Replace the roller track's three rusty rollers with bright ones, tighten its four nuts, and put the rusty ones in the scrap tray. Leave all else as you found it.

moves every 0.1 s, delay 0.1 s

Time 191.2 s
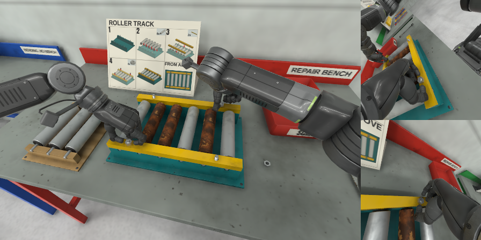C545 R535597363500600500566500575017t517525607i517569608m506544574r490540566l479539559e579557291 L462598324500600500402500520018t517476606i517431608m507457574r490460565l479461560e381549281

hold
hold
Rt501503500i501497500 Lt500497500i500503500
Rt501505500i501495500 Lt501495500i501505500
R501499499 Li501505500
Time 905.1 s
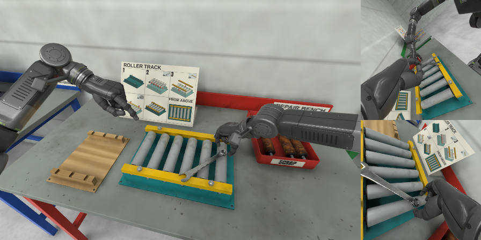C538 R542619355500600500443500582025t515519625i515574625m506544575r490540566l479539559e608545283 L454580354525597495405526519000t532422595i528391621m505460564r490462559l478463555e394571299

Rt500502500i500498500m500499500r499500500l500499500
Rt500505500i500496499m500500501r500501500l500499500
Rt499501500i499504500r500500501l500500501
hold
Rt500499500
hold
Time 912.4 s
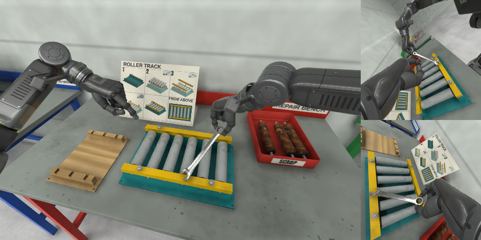C539 R532589348500600500443500582010t515530624i515564625m507545563r490543556l478542551e606529279 L454579354525597495405526519000t532422595i528391621m505460564r490462559l478463555e394570299

hold
hold
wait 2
R497494496
R493489493
R489485490
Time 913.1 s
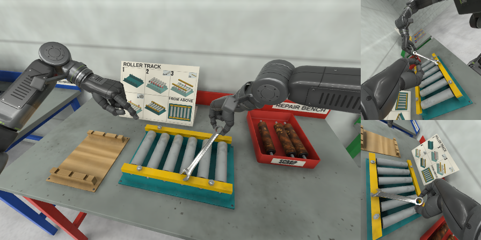C539 R531588347500600500443500582010t515530624i515564625m507545563r490543556l478542551e606528279 L454579354525597495405526519000t532422595i528391621m505460564r490462559l478463555e394570299

R487485489
R486485489
R485485488e492487500
R484486487
R483487486
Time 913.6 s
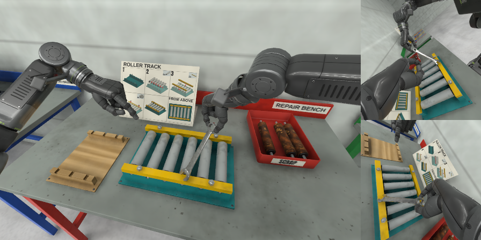C539 R524581343500600500443500582010t515530624i515564625m507545563r490543556l478542551e603523278 L454580354525597495405526519000t532422595i528391621m505460564r490462559l478463555e394571299

R482489485
R481489486
R481491486t501512497i502488497
R481493485t500508498i501492498e487489501
R482493486t501509498i502491498
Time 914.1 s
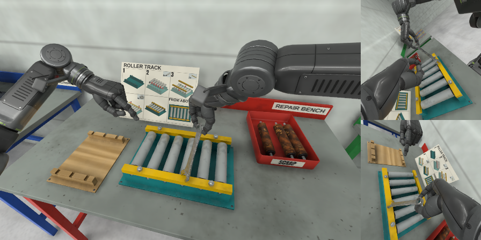C538 R515576337500600500443500582010t515530624i515564625m507545563r490543556l478542551e598518279 L454580354525597495405526519000t532422595i528391621m505460564r490462559l478463555e394571300

R483495487t501511497i502489497
R486496489t502512497i502488497
R491497491t502514496i502486495
R496495495
R500493497
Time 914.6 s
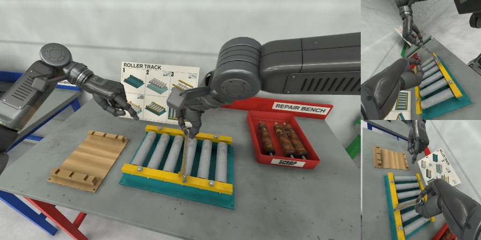C538 R506574330500600500443500582010t515530624i516564626m507545563r490543556l478542551e592513280 L454580354525597495405526519000t532422595i528391621m505460564r490462559l478463555e394571300

R502492499
R503492499t501515496
R502493499
R502493499
hold
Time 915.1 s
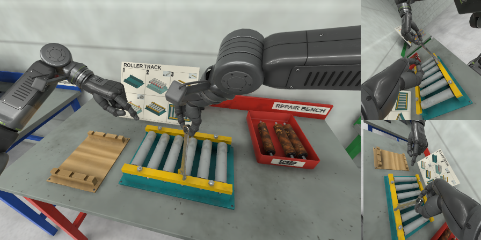C538 R506571330500600500443500582010t515530624i516564625m507545563r490543556l478542551e592513279 L454580354525597495405526519000t532422595i528391621m505460564r490462559l478463555e394571300

hold
hold
hold
hold
hold
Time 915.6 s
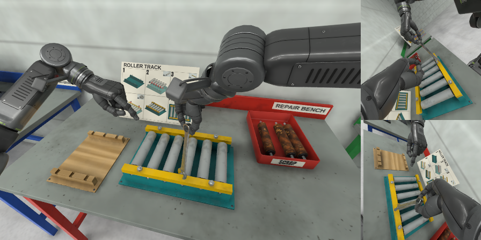C538 R506570330500600500443500582010t515530624i516564625m507545563r490543556l478542551e593512279 L454580354525597495405526519000t532422595i528391621m505460564r490462559l478463555e394571300

hold
R506497500500499500500
R511496501500497500500
R515495501500496500500e512503495
R517495501500496500500
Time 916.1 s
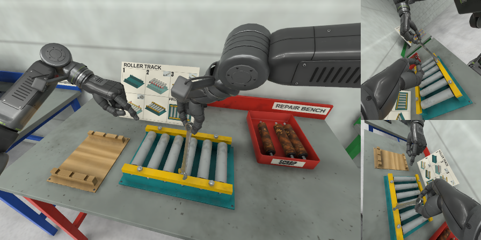C538 R508570331500600500442500581010t515530624i516564625m507545563r490543556l478542551e595513278 L454580354525597495405526519000t532422595i528391621m505460564r490462559l478463555e394571300

R518495501500497500500
R518497500500496500500
R520498500500495500500
R523498500500495500500
R525498499501495500500
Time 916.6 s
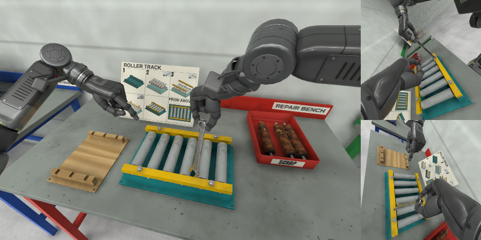C538 R516568331500600500437500577010t515530624i516564625m507545563r490543556l478542551e602517275 L454580354525597495405526519000t532422595i528391621m505460564r490462559l478463555e394571300

R527500497501494500500e520510489
R529500497501494500500t503515496
R530500498501494500500
R532500499502494500500
R534500499502493499500
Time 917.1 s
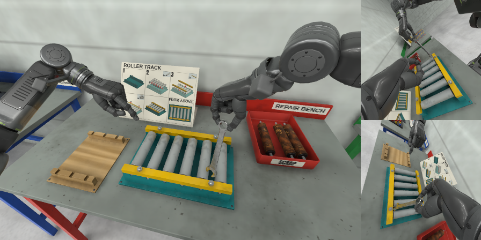C538 R531569331500600502428499570010t516530624i516564625m507545563r490543556l478542551e613523270 L454580354525597495405526519000t532422595i528391621m505460564r490462559l478463555e394571300

R535499498502493499500e519512484
R534499498502493499500
R534499498502493499500
R534502498502493499500
R535503498502493499500
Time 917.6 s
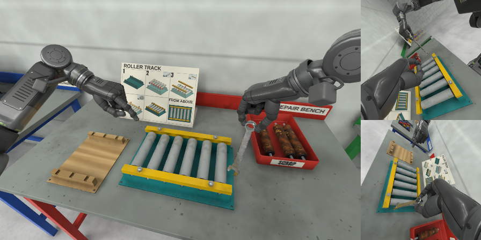C538 R549570332501600506420497560010t516530624i516564625m507545563r490543556l478542551e623531262 L454581355525597495405526519000t532422595i528391621m505460564r490462559l478463555e394571300

R537504497502493499500
R540505497502493499500t500514495i501486496e513512482
R541506498503492499500
R542508498503492498500
R542511497503492498500
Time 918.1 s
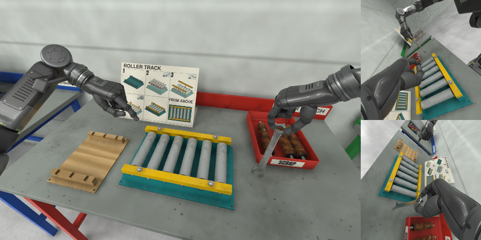C538 R568573331502599511413496549010t516530624i515564625m507545563r490543556l478542551e630538253 L454581354525597495405526519000t532422595i528391621m505460564r490462559l478463555e394571300

R542513497503492498500
R540514498503492498500
R538514498503492498500e505508488
R537513499503493498500
R535510499503495498500
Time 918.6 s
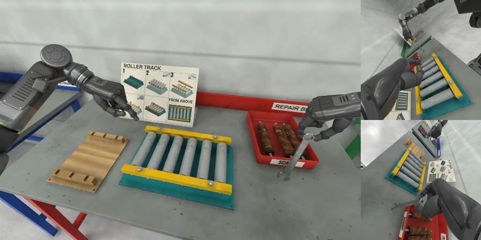C538 R588579331503599516407497537010t516530624i515565625m507545563r490543556l478542551e634546246 L454580355525597495405526519000t532422595i528391621m505460564r490462559l478463555e394571300

R532509499503495498500
R528507499502496498500
R525506499501496499500
R523504498501497499500
R523504498502497498500
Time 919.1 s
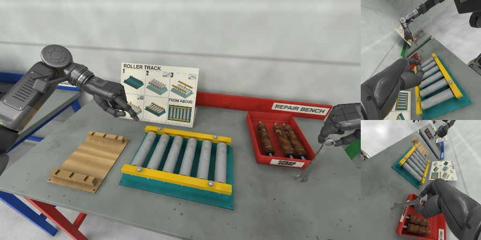C538 R605585331504598521404498528010t516530624i515565625m507545563r490543556l478542551e636549243 L454581355525597495405526519000t532422595i528391621m505460564r490462559l478463555e394571300

R522504498502497498500
R521504499501497499500
R519504499501497499500e500499502
R518504499
R517503500501498499500
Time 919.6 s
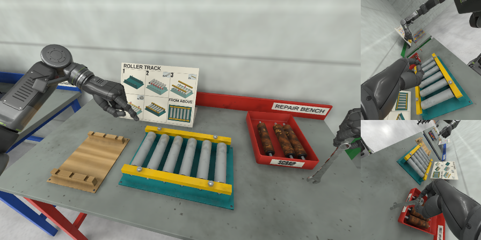C538 R617588331504597523402499522010t516530624i515565625m507545563r490543556l478542551e636550243 L454580355525597495405526519000t532422595i528391621m505460564r490462559l478463555e394571300

R515501500501498499500
R513502499501499499500
R511502499
R506500499t500513497i503485496
hold
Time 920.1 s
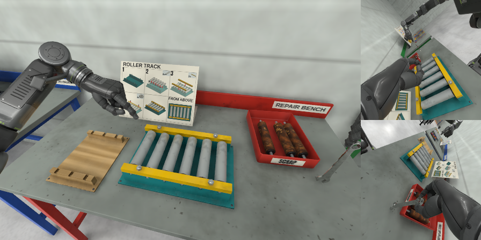C539 R626589331505597525402500519010t516530624i515565625m507545563r490543556l478542551e635550243 L454579354525597495405526519000t532422595i528391621m505460564r490462559l478463555e394570300

hold
hold
Rt500515496i501486496
hold
hold
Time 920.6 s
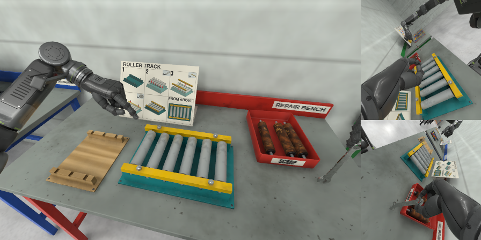C539 R626589331505597525402500519010t515530624i516564626m507545563r490543556l478542551e635550243 L454579354525597495405526519000t532422595i528391621m505460564r490462559l478463555e394570300

hold
hold
hold
R499498500
hold
Rt502514495
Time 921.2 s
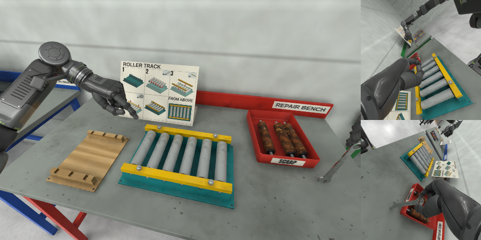C539 R626589331505597525402500519010t514530624i515564626m507545563r490543556l478542551e635549244 L454579354525597495405526519000t532422595i528391621m505460564r490462559l478463555e394570300

R499499499
hold
hold
R499499501
R500500504
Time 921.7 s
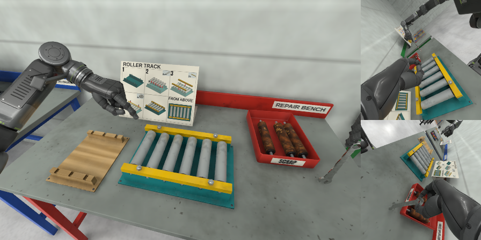C539 R626589331505597525402500519010t515530624i515564626m507545563r490543556l478542551e635550244 L454579354525597495405526519000t532422595i528391621m505460564r490462559l478463555e394570300

R500500505
R499500505
R499500504
R500500504
R500500504
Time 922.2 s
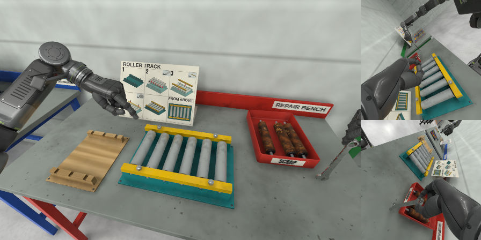C539 R626590334505597525402500519010t515530624i515564626m507545563r490543556l478542551e634550246 L454579354525597495405526519000t532422595i528391621m505460564r490462559l478463555e394570300

R500500505
R500500505
R500500504
R500500504
R500500504
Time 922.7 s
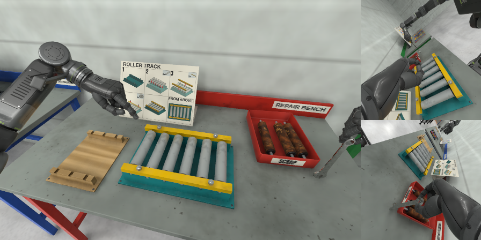C539 R627591337505597525402500519010t515530624i515564626m507545563r490543556l478542551e633550250 L454579354525597495405526519000t532422595i528391621m505460564r490462559l478463555e394570299

R500499503
hold
hold
hold
hold
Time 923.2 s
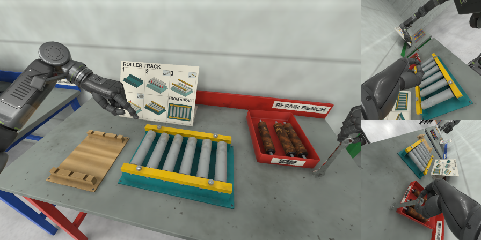C539 R627591338505597525402500519010t515530624i515564626m507545563r490543556l478542551e632550251 L454579354525597495405526519000t532422595i528391621m505460564r490462559l478463555e394570299

hold
R499500499
hold
R500501499
R500500499
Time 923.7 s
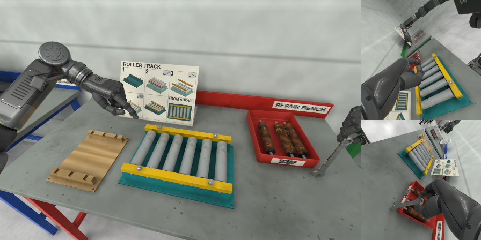C539 R627592338505597525402500519010t515530624i515564626m507545563r490543556l478542551e632550251 L454579354525597495405526519000t532422595i528391621m505460564r490462559l478463555e394570299

R499500499
R499500499
R499500499
R499500499
R499500499
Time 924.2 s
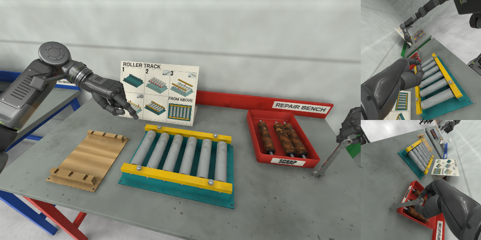C539 R627593338505597525402500519010t515530624i515564626m507545563r490543556l478542551e632551251 L454579354525597495405526519000t532422595i528391621m505460564r490462559l478463555e394570300

R500501499
hold
R499500498
R499498499
R500498499
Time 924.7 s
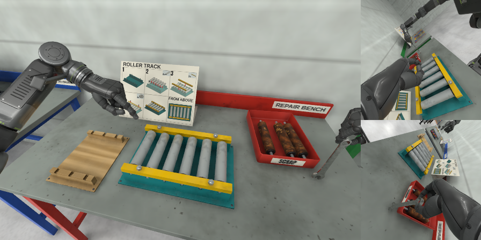C539 R626593338505597525402500519010t515530624i515564626m507545563r490543556l478542551e633551251 L454579354525597495405526519000t532422595i528391621m505460564r490462559l478463555e394570300

hold
hold
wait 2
R499499497
R499500494
R499499492
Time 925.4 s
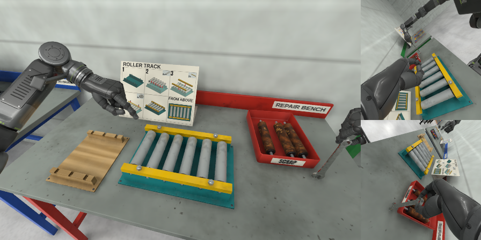C539 R626593338505597525402500519010t515530624i515564626m507545563r490543556l478542551e633551251 L454579354525597495405526519000t532422595i528391621m505460564r490462559l478463555e394570299

R499499491499499500500
R498499490498499500500
R498499488498500500500
R497501485498500501500
R496502483498500501500t501509498i502489497l500500499
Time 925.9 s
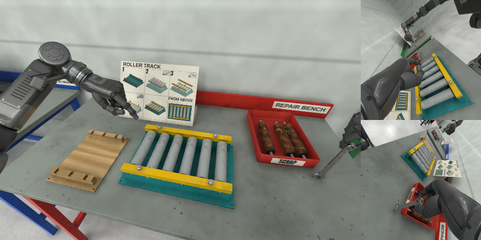C539 R626594333505597523402500519010t515530624i515564626m507545563r490543556l478542551e634551247 L454579354525597495405526519000t532422595i528391621m505460564r490462559l478463555e394570299

R496502481497500501500t501505499i501493498
R496503480497500500500m500500501r500499501l500499501
R496504478497500501500m500500502
R496506477497500501500
R496507476496500501500
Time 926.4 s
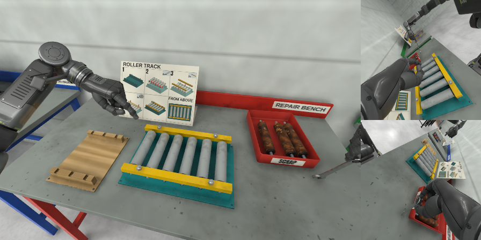C539 R624596322503598518402500518011t515529624i515565626m507545564r490542557l478541552e637553239 L454579354525597495405526519000t532422595i528391621m505460564r490462559l478463555e394570300

R495508475496500501500
R495511474495500501500
R495514473495500501500r500500501l501500501
R495517474495500501500t500508498i501492498
R495519476495500501500t500510498i501490498m500500499r500500499l500501500
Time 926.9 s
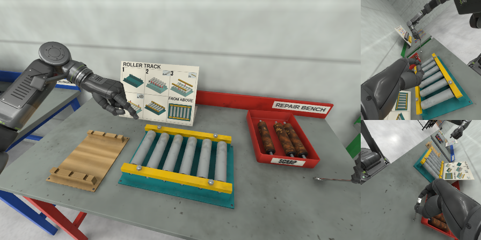C539 R622602309502599511402500519011t515529624i515564626m507545565r490542558l478541552e639555229 L454579354525597495405526519000t532422595i528391621m505460564r490462559l478463555e394570300

R495522477495500501500t501511497i502489497l500501499
R496523478495500501500t500506499i501493498r500501498
R496525479495500501500r499500500
R495526481496500501500m500500501r500500501l501499501
R495525483497500501500
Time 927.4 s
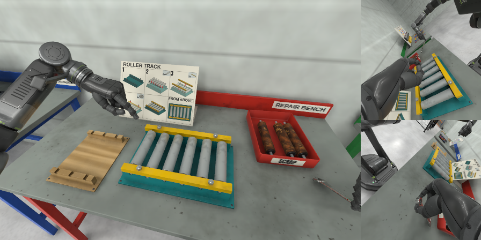C539 R619615298500600502402500519011t515529624i515564625m507545564r490543557l478542552e640557221 L454579354525597495405526519000t532422595i528391621m505460564r490462559l478463555e394570300

R496523485
R497523488
R498522489
R499520491t501508498
R499519493t501510498i501491498l500500499
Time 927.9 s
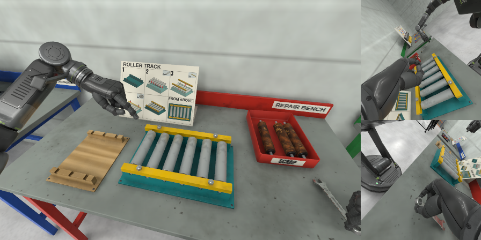C539 R618627291500600500402500519011t515529624i515564625m507545564r490543558l479541553e640559218 L454579354525597495405526519000t532422595i528391621m505460564r490462559l478463555e394570300

R499517494t501508498i501493498m500500499r500500499e500499501
R498515495t501507498m499500500
R499512497m500500501
R499512498r500500501l500500501
R500508499
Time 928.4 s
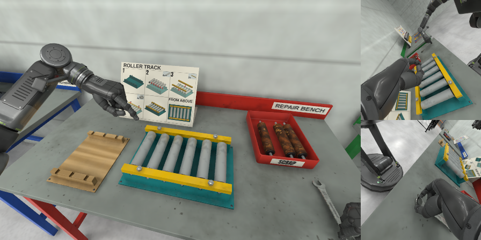C538 R618637289500600500402500519011t515529624i515564625m506545565r490542557l478541552e640560218 L454580354525597495405526519000t532422595i528391621m505460564r490462559l478463555e394571300

R500506499
R500503499t500509498i501491498m500500499r500500499
Rt501511497i502490497l500501499
Rt501512497i502489497
Rt501508498i501493498m500500499r499501499
Rt500507499i500494499r499500500
